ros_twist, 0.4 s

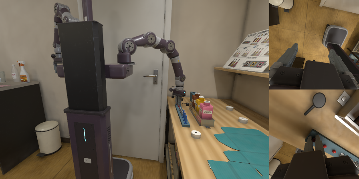R 294 -569 29, 0 0 -100, -71 -71 0, 11. L 198 442 299, 0 0 -100, 0 -100 0, 94. Base. Camera -763 -400 394, 95 19 -23, 19 -98 -1

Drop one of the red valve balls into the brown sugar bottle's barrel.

right_twist: {linear: {x: -0.007, y: -0.017, z: 0.118}, angular: {x: 0.00, y: 0.00, z: 0.00}}
right_gripper: {position: 0.007}
left_twist: {linear: {x: 0.000, y: 0.000, z: 0.000}, angular: {x: 0.00, y: 0.00, z: 0.00}}
left_gripper: {position: 0.094}
cmd_vel: {linear: {x: 0.000, y: 0.000}, angular: {z: 0.000}}
